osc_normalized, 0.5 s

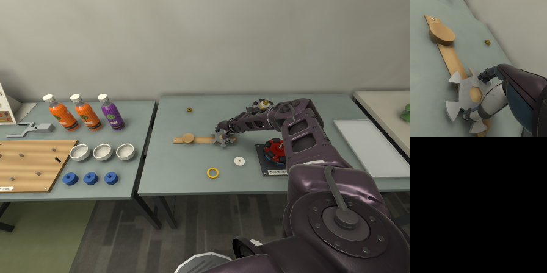R 547 -397 30, 0 0 -100, 100 0 0, 68, tips 13 1 104, 20 81 105, 5 81 105, -8 34 53, -18 33 48. Base. Head -31 50. Camera 117 -43 689, 55 -33 -77, -51 -86 0

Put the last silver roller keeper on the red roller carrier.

[0.006, -0.006, 0.123, 0.000, 0.000, 0.000, -0.31, 0.000, 0.000, 0.000, 0.000, 0.000, 0.000, 0.000, 0.000, 0.000, 0.001, 0.000, -0.022, -0.001, 0.002, -0.022, 0.000, 0.000, 0.000, 0.000, 0.000]
